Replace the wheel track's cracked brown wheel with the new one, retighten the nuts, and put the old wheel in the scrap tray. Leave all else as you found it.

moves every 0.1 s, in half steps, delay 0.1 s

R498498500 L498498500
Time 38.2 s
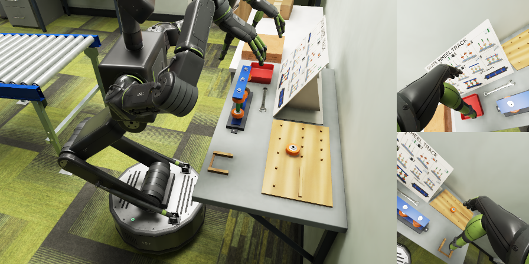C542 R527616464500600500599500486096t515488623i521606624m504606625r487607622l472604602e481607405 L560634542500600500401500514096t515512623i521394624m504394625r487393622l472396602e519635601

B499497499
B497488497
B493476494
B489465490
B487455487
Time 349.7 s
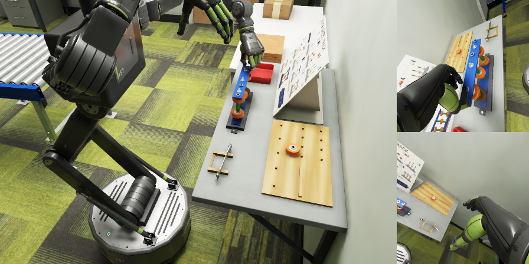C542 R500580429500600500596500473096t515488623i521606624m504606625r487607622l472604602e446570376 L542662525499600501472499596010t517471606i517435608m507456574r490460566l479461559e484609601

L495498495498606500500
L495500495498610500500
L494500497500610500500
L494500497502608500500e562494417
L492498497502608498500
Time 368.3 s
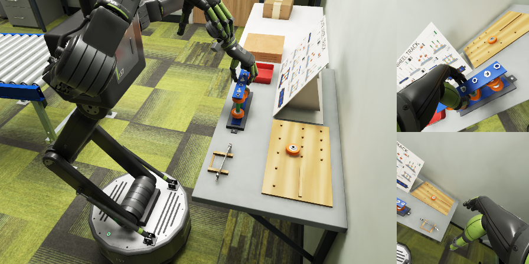C542 R500580428500600500596500473096t515488623i521606624m504606625r487607622l472604602e446570376 L536663507500600500404500527032t515476624i523429626m506430626r490459558l479460553e497605589

L498488500
L498486502
L498486502i500504499r499499499l500499499
L496486499
L496486497e503488494
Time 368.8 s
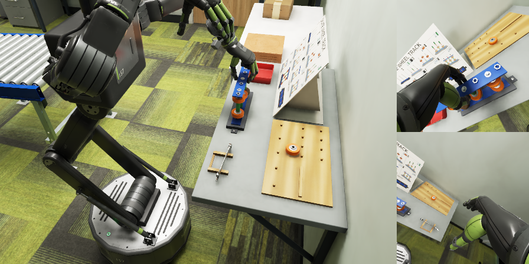C542 R500580428500600500596500473096t515488623i521606624m504606625r487607622l472604602e446570376 L536661507500600500404500527032t515477624i523429626m506430626r490458557l478458551e496605589

L496486497
L498488500
L498490502
hold
hold
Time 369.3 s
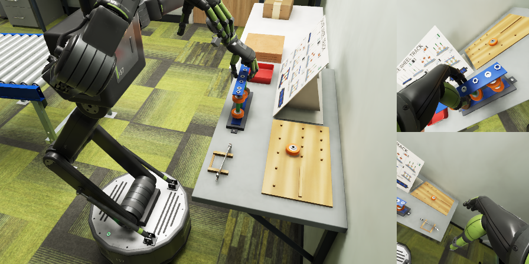C542 R500580428500600500596500473096t515488623i521606624m504606625r487607622l472604602e446570376 L536659507500600500404500527032t515477624i524430625m506430625r490458556l478458551e496603589

hold
L498488500
L498480502
L500478512
L506482525
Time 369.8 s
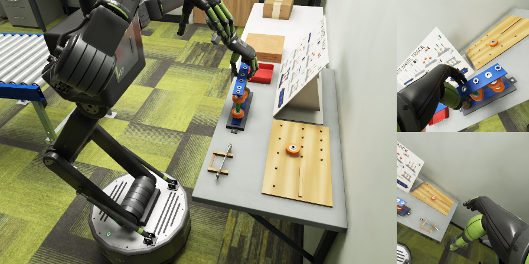C542 R500580428500600500596500473096t515488623i521606624m504606625r487607622l472604602e446570376 L536657507500600500404500527032t515477624i524430625m506430625r490458556l478458551e496602589

L510486536
L511490542
L513494545t500496500i500503500m500502500r500499500
L498498498t500501502m500502502r500502510l501503509
Lt500501502i500503501
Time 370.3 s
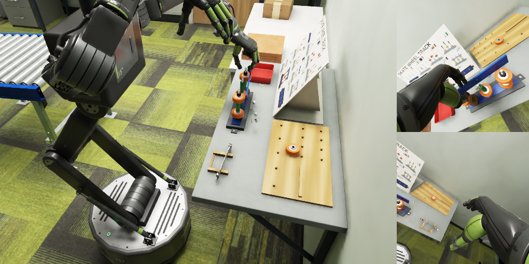C542 R500580428500600500596500473096t515488623i521606624m504606625r487607622l472604602e446570376 L539654516500600500404500527020t515470623i523434625m506436624r490458556l478458551e490603596

Lt500499501i500503501m500504501
Lt500495500i500504500m500506500
Lt500494500i500506500m500506500
Lt500495500i500506500m500506500
Lt500495500i500505500m500506500
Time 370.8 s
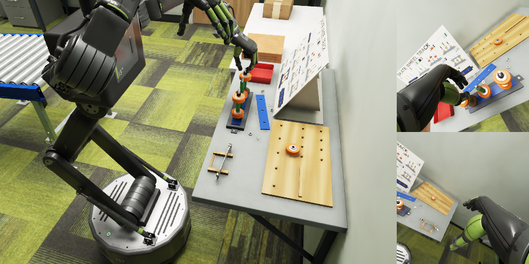C542 R500580428500600500596500473096t515488623i521606624m504606625r487607622l472604602e446570376 L538654513500600500404500527011t515466625i523439625m506442626r490460566l479461560e492603594

Lt500495500i500506500m500506500
Lt500495500i500506500
Lm500502499
Lt499504502i501493502m500503497
Lt499521503i501474504m499511482
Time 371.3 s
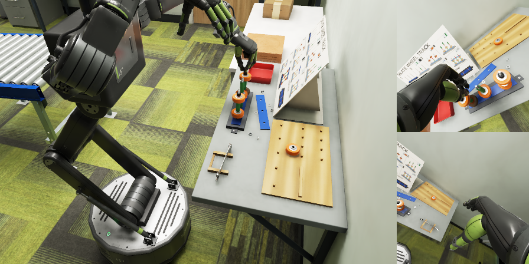C542 R500580428500600500596500473096t515488623i521606624m504606625r487607622l472604602e446570376 L538654513500600500404500527000t515460625i524448626m506449626r490460566l479461560e492603594

Lt500536501i498458501m499512464
Lt501541498i492458496m500504457
Lt501531496i493475496m501498471
Lt500520496i494486496
Li497494498m501498496
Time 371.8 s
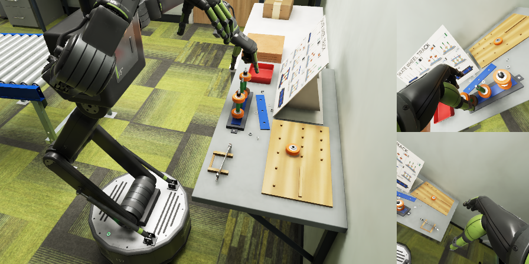C542 R500580428500600500596500473096t515488623i521606624m504606625r487607622l472604602e446570376 L538654513500600500404500527058t515503626i518400626m506459579r490460566l479461560e492603594

Lm500498497
hold
L498498502t500495501i499505501m500499499
L502498514t500489502i499511502
L507498530t500485501i500516501
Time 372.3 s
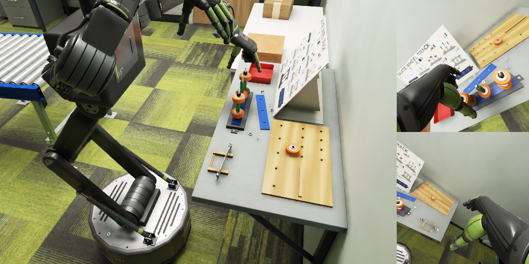C542 R500580428500600500596500473096t515488623i521606624m504606625r487607622l472604602e446570376 L538654514500600500404500527070t515511623i515396624m506457574r490460566l479461560e492603594

L508498536t500488500i500513500
L506500537t500490500i500511500
L507508532t500489500i500512500
L508518526t500487500i500512500
L506530515i500512500
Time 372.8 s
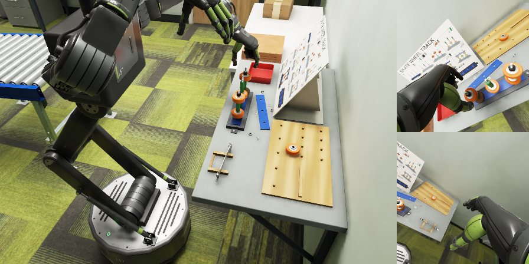C542 R500580428500600500596500473096t515488623i521606624m504606625r487607622l472604602e446570376 L540655522500600500404500527040t515492625i515417626m506456574r490460566l479461560e486605600

L501538506t500491500i500505500
L500536502t500492500i500505500
L498528502t500498499i500506499
L496514499t501485496i502521495m500500497r500500498l500500498
Lt500495499i500505499m500500499r501500500l500500499
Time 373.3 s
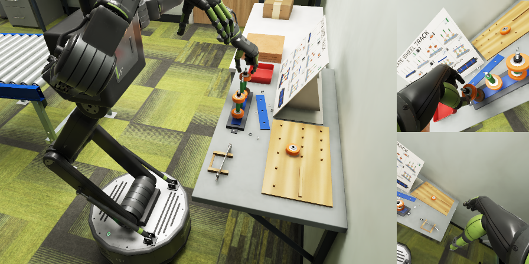C542 R500580428500600500596500473096t515488623i521606624m504606625r487607622l472604602e446570376 L541664525500600500404500527020t515478624i515429625m506456574r490460566l479461560e484608601

Lt501483496i502513496m500500498r500500498l500500498
L498498500t500505502i499489503m500500502r500500501l501500501
Li499491502
Lt499510503i498488503
Lt499504501i499496501
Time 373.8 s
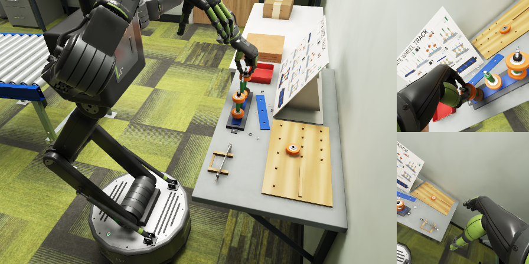C542 R500580428500600500596500473096t515488623i521606624m504606625r487607622l472604602e446570376 L541665525500600500404500527012t516472624i516434625m506456574r490460565l479461559e484608601

Li500499500
Lt500491499i500507499
Lt500492500
Lt500494500i500505500
Lt500496500i500504500
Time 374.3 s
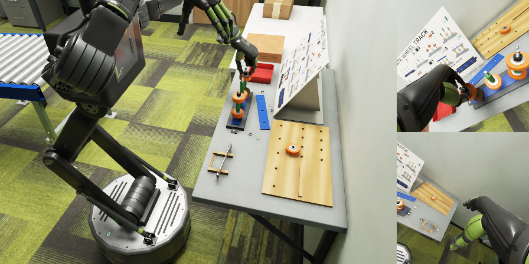C542 R500580428500600500596500473096t515488623i521606624m504606625r487607622l472604602e446570376 L541665525500600500404500527008t515469625i515435625m506456574r490460566l479461560e484608601

Lt500495500i500504500
Lt500495500i501505500
Lt500500499i501504500
Lt500497499i500501500
Lt500492498i500504499m500500499r500500499l500500499
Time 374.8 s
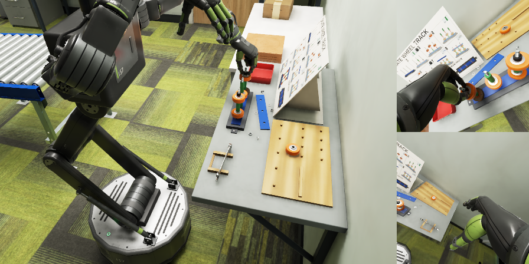C542 R500580428500600500596500473096t515488623i521606624m504606625r487607622l472604602e446570376 L541665525500600500404500527005t515468625i516440626m506456574r490460566l479461560e484608601

Lt501491498i501505498m500500497r500500497l500500497
Li501505498
Lm500500497r500500497
Lm500500497r500500497l500500498
Lm500500497l500499498
Lm500500497r500499498l500499498
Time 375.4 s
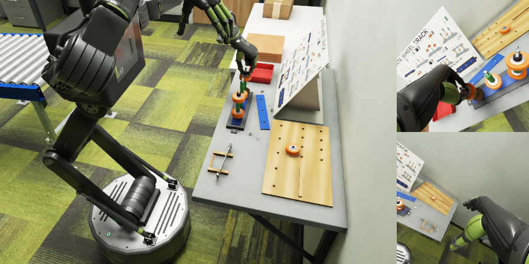C542 R500580428500600500596500473096t515488623i521606624m504606625r487607622l472604602e446570376 L541665525500600500404500527003t515466625i516440625m506456570r490460562l479461556e484608601

hold
hold
L500484498
L500470498
L498454498e498484502
L497446495m500500499r500499499l500500499e500478498
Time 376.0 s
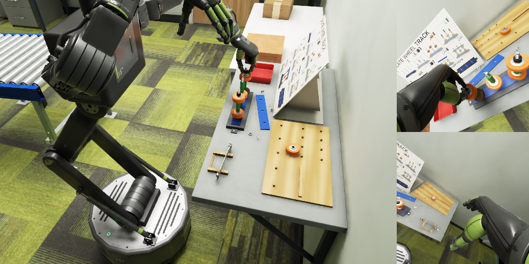C542 R500580428500600500596500473096t515488623i521606624m504606625r487607622l472604602e446570376 L541662525500600500404500527003t515466625i516440625m507456568r490459560l478460554e484607601

L493456479
L491472458
L493486434
L498492415t501494499i500504499
L502496401t501495499l501500501
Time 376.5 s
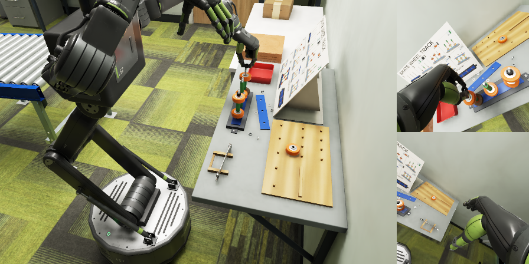C542 R500580428500600500596500473096t515488623i521606624m504606625r487607622l472604602e446570376 L540653517500600500404500527003t515465624i516440625m507456567r490458559l478460553e490603596

L505496395m500500501r500500501e567484412
L505496393e560480408
L505496393
L503498395
L503500397
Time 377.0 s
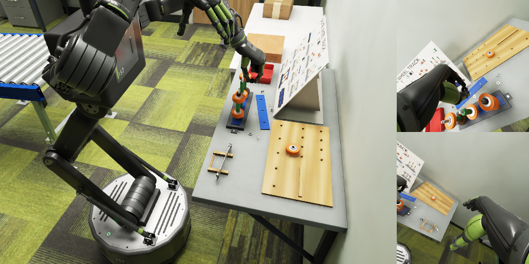C542 R500580428500600500596500473096t515488623i521606624m504606625r487607622l472604602e446570376 L542653489499600500404499527003t516465625i515439625m507456568r490458560l479460554e507599572

L505504395
L505512395e523504398
L500530403e516514403
L496550414e509524408
L490564423
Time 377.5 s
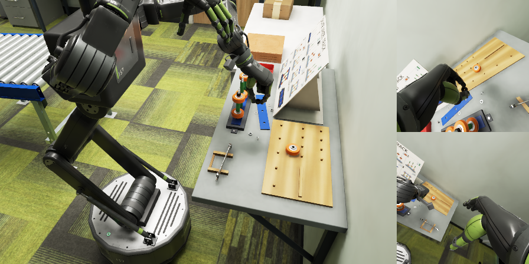C542 R500580428500600500596500473096t515488623i521606624m504606625r487607622l472604602e446570376 L543657461499600501404499527003t516465625i515439625m507456568r490458560l479460554e515600544

L488568427498500498500
L486572427t500495498i501506498
L488574427t500494498
L489574433m500500499r500500499
L491572444l500500499e479544432
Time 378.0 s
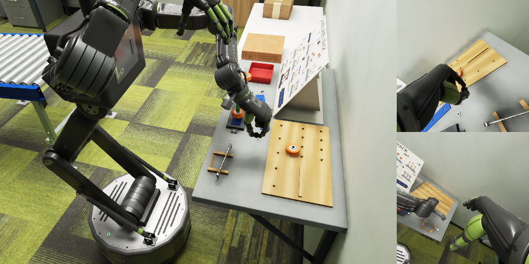C542 R500580428500600500596500473096t515488623i521606624m504606625r487607622l472604602e446570376 L541676439500600501404499527002t516465624i516440625m507456568r490458560l479460554e514612522

L493562466
L496552487
L500544500
L500532500t500496499i501504499
L500526502r500500501l500500501
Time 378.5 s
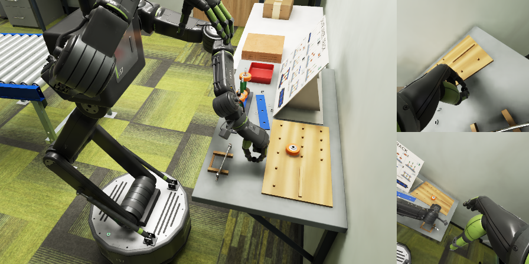C542 R500580428500600500596500473096t515488623i521606624m504606625r487607622l472604602e446569376 L540692430500600500404500527002t515465624i516440625m507456567r490458559l479460554e510622511

L500518502i500504499m500500501
L498508502
hold
L497500504
hold
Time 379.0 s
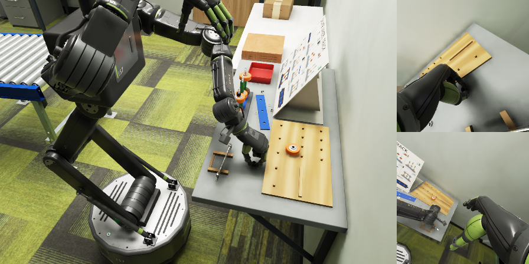C542 R500580428500600500596500473096t515488623i521606624m504606625r487607622l472604602e446569376 L540697430500600500404500527002t515465624i515439625m507456568r490458560l478460554e509625511

hold
Lt500498500i500502500
Lt500501500i500501500
Lt500502500i500498500
Lt500504500i500496500
Lt500509500i500492500m500500502r500501501l500500501
Lt500511500i499491500m500501503r500500502l500500502
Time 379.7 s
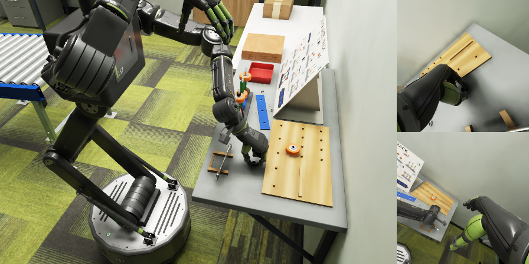C542 R500580428500600500596500473096t515488623i521606624m504606625r487607622l472604602e446570376 L540697430500600500404500527005t515467624i516437625m507456568r490458560l478460555e509625511

Lt500511500i499491500m500501504r500500503l500500503
Li499493500r500500503l500500502
Lm499500502l500500502
Lt500498500i500499500m499499502r500501503l501501502
L499486504t501492499i501506499m500499500r500501500l501501500
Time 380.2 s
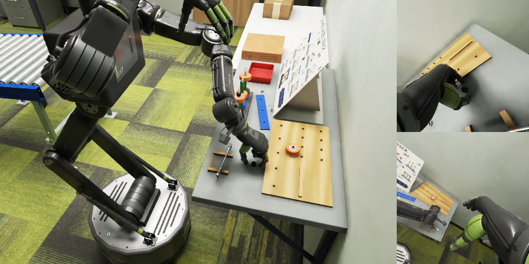C542 R500580428500600500596500473096t515488623i521606624m504606625r487607622l472604602e446570376 L539697430500600500404500527020t515478624i515428625m506457572r490459564l478460558e509625511

L499464504m500500497r500500497l501500498
L500444502t500494499r500500497e509466506
L497440504i500502500m500500497r500500497l500500498e509460508
L497452504t499503501i499497501m500500504r500501504l500501503
L498474502t500499500i500501500m500500503r500500502l500500502
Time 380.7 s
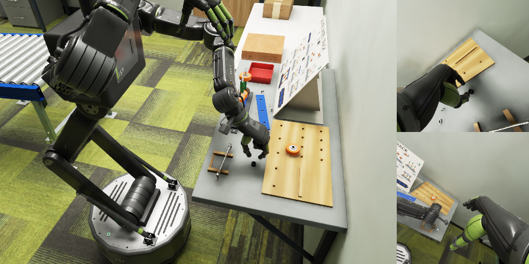C542 R500580428500600500596500473096t515488623i521606624m504606625r487607622l472604602e446570376 L539686431500600500404500527010t515470623i516434624m506457569r490459562l479460556e511619512

Lt500502501i500498501m500500504r500500503l500500503
Lt500503501i500500501r500500501
Lt500504501
hold
hold
L499498504
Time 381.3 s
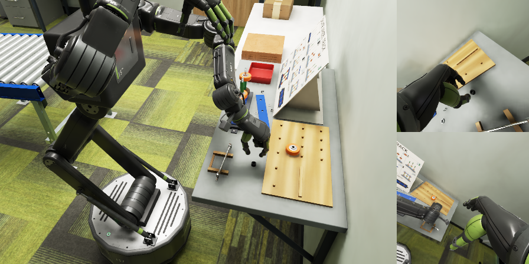C542 R500580428500600500596500473096t515488623i521606624m504606625r487607622l472604602e446570376 L539684431500600500404500527015t515474624i516431626m506457574r491460566l479461560e511617513

hold
hold
L497498504
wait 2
Lt500504501i500495501m500500504
Lt500515502i500486502m499496521
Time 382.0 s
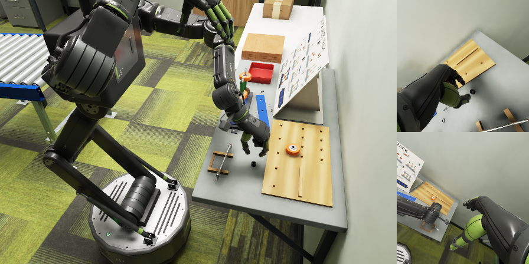C542 R500580428500600500596500473096t515488623i521606624m504606625r487607622l472604602e446570376 L539685431500600500404500527015t515474624i516431626m506457574r491460566l479461560e511617513

Lt500523501i505471500m498475542
Lt500531498i507471498m497446545
Lt500524497i506482498m501442528
Li504492498
Lt500506499i502496499m502484500
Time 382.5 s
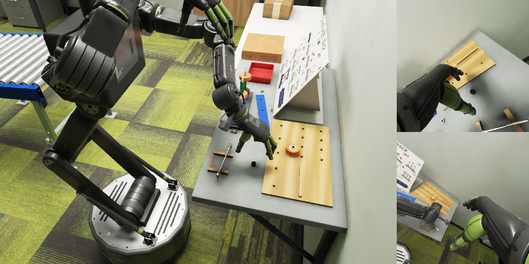C542 R500580428500600500596500473096t515488623i521606624m504606625r487607622l472604602e446570376 L539685431500600500404500527094t515509624i522398625m505402626r491460566l479461560e511617513

hold
hold
L500444500t500488501i500508500m500508499
L500392498t500483502i500512501m500512500
L495370505t500484501i500512500m500511500e505430509
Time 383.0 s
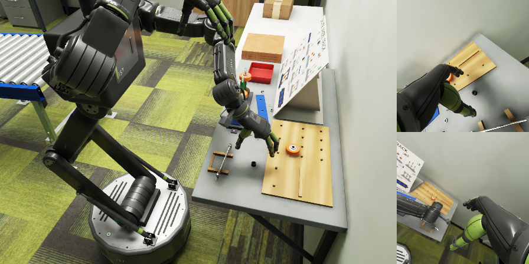C542 R500580428500600500596500473096t515488623i521606624m504606625r487607622l472604602e446570376 L540677431500600500404500527090t515505624i523401626m506399625r491460566l479461560e511615513

L493384519t500494500i500510500m500512500e505432521
L497414558t500496500i500504500m500505500e512450561
L500450599i500504500m500505500e517470596
L502474622t500495500i500501500m501500500e513482616
L501488630t500489500i500504500m500504500r500500499l500500499e505490620
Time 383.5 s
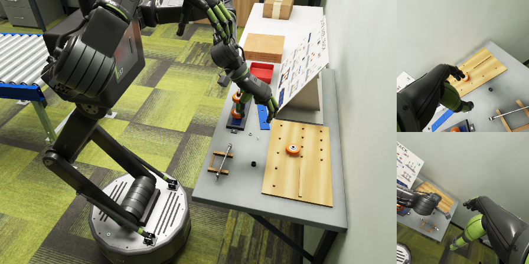C542 R500580428500600500596500473096t515488623i521606624m504606625r487607622l472604602e446570376 L539654445501600500404501527066t515493625i523413625m506411625r491460566l479461560e514600526

L501490630t500497500i500502500m500502500r499500500l501500500
L499492630t500503500i501500500
L497492629i500499500r500500501l500500501
L495494627i500499500e462498621
L495496627
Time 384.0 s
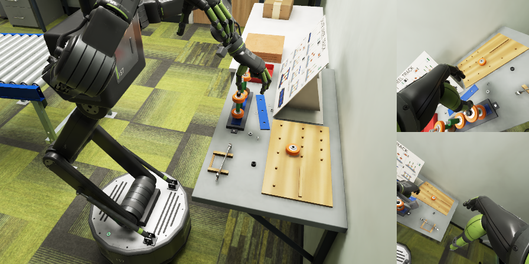C542 R500580428500600500596500473096t515488623i521606624m504606625r487607622l472604602e446570376 L539652479501600500404501527063t515492625i524414625m506413625r490460566l479461560e511600560

L495496627
L498494625
L498496621
L504510612e423516587
L508532601e430520566
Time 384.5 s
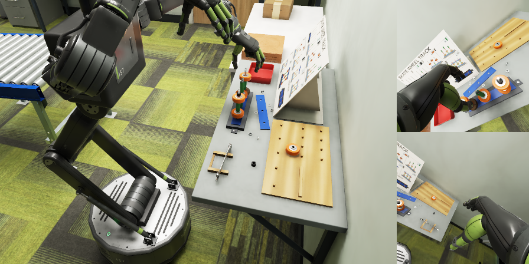C542 R500580428500600500596500473096t515488623i521606624m504606625r487607622l472604602e446570376 L539651513501600500404501527063t515492624i524414625m506413625r490460566l478461560e494603591

L507556566e455522539
L505574533
L503566509
L500550500
L496524497
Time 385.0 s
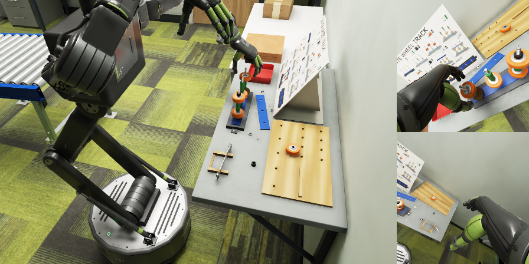C542 R500580428500600500596500473096t515488623i521606624m504606625r487607622l472604602e446570376 L541667526500600500404500527064t515492624i524414625m506413625r490460566l478461560e484608601

L496506499
hold
hold
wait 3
L499496496
hold
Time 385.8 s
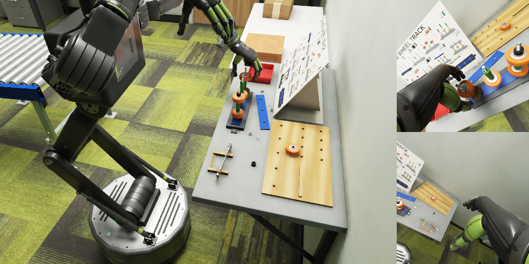C542 R500580428500600500596500473096t515488623i521606624m504606625r487607622l472604602e446570376 L541670526500600500404500527064t515492624i524414625m506413625r490460566l478461560e484609601

hold
hold
Lt500495500i500505500m500505500
hold
Li500505500m500505500
Lt500496500i500505500m500505500
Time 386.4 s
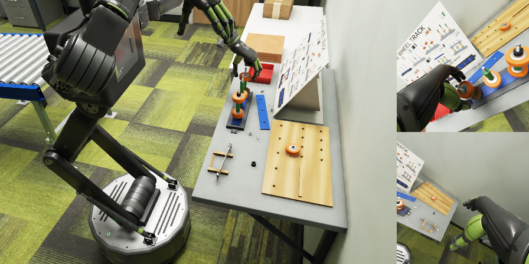C542 R500580428500600500596500473096t515488623i521606624m504606625r487607622l472604602e446570376 L541669525500600500404500527055t515488625i524418625m506418626r490460566l478461560e484609601

Lt500496500i500505500m500505500
Lt500496500i500505500m500505500
Lt500496500i500505500m500505500
Lt500496500i500505500m500505500
Lt500501500i500502500m500505500
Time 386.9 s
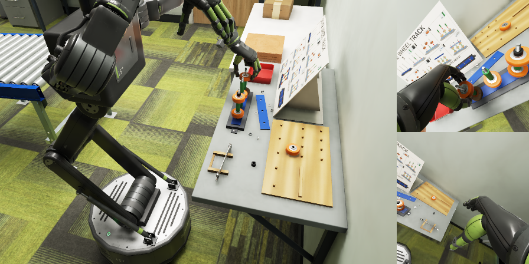C542 R500580428500600500596500473096t515488623i521606624m504606625r487607622l472604602e446570376 L541669525500600500404500527044t515484625i524425626m506425626r490460566l478461560e484609601

Lt500497499m500501499l500500499
Lt500492499i500503499m500502499r500499498l500500498
Lt500490499m500502499r500500497l501500497
Li500504499m500504499
Lt501492499m500505499r500500497l501499497
Li499505500r500500497
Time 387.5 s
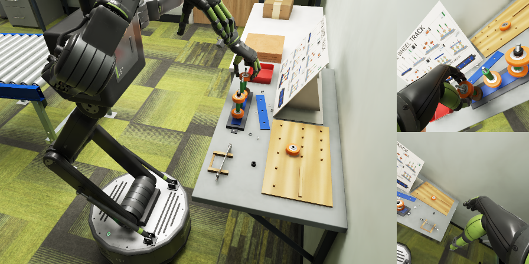C542 R500580428500600500596500473096t515488623i521606624m504606625r487607622l472604602e446570376 L541669525500600500404500527042t515483624i524426625m506425625r490460563l479461557e484609601

Lr500500497l500500498
Lr500500497l500500498
hold
Lm500504499r500499498l500499498
Re501508504 L498490498e500508500
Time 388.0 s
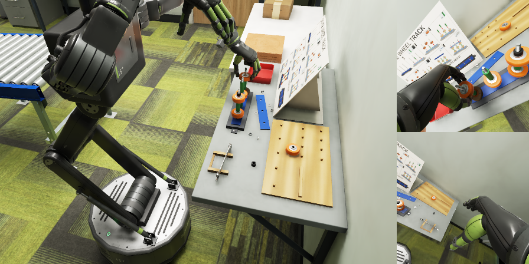C542 R500580428500600500596500473096t515488623i521606624m504606625r487607622l472604602e446570376 L541669525500600500404500527042t515483624i524426626m506426625r491460559l479460554e484609601

L496478497
L496462499r499499499l500499499
L499446496
L497442493
L497442493r500499499
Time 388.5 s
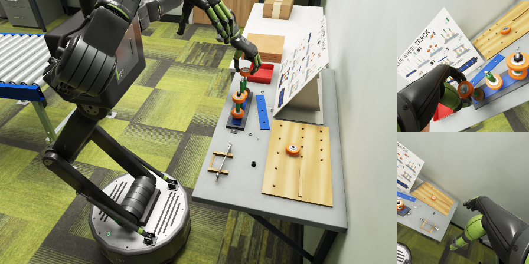C542 R500580429500600500596500473096t515488623i521606624m504606625r487607622l472604602e446571376 L541662525500600500404500527042t515483624i524426626m506426625r490458558l478458552e484609601

L494452485
L489468468
L489482445
L491488417e560482441
L494494400e569478426
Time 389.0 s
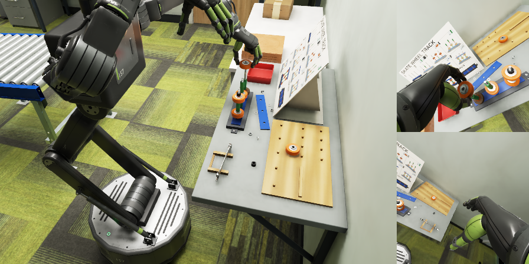C542 R500580429500600500596500473096t515488623i521606624m504606625r487607622l472604602e446571376 L540652518500600500404500527042t515483624i524426626m506426625r490458557l478458552e488606597

L495496394
L495498392
L495496392
L495498394
L495496396e541490399
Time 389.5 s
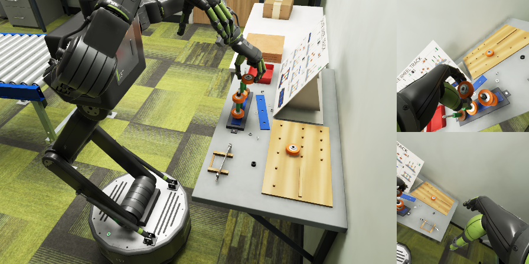C542 R500580428500600500596500473096t515488623i521606624m504606625r487607622l472604602e446571377 L539652490500600500404500527042t515483624i524426626m506426625r490458557l478458552e506602574

L497502396e533492400
L498512398e525502399
L499536409e518518406
L499562429e512536427
L499584445e507550442
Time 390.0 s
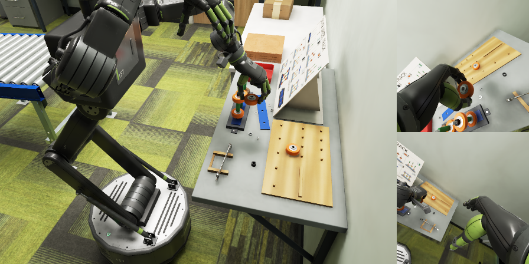C542 R500580428500600500596500473096t515488623i521606624m504606625r487607622l472604602e446571376 L539655463500600501404500527042t515483624i524426626m506426625r490458557l478458552e514602546

L499592455e505554446
L498594461e500552453
L498590463e496554453
L496580473e494552463
L496562487e495536481
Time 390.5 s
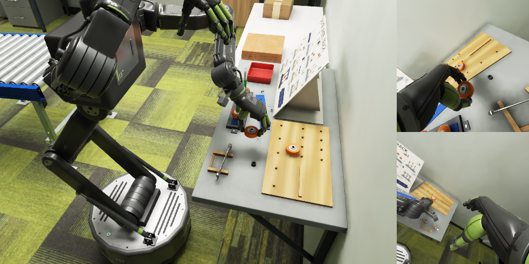C542 R500580428500600500596500473096t515488623i521606624m504606625r487607622l472604602e446571376 L539680449500600501404499527042t515483624i524426626m506426625r490458557l478458552e515616532

L498552500
L498538502
L499528504
L499522504
L499514504
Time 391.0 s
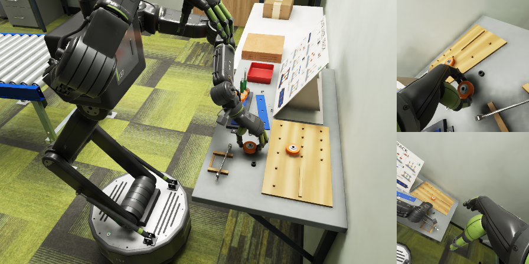C542 R500580428500600500596500473096t515488623i521606624m504606625r487607622l472604602e446571376 L538694447500600500404500527042t515483624i524426626m506426625r490458557l478458552e514623528

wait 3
Lt500496500i500502500m500502500
Lt500499500i500500501m500501500
Lt500502500i500498500m500498500
Lt500504500i500496500m500496500
Lt500510500i500487499m500488500r500501502l500501502
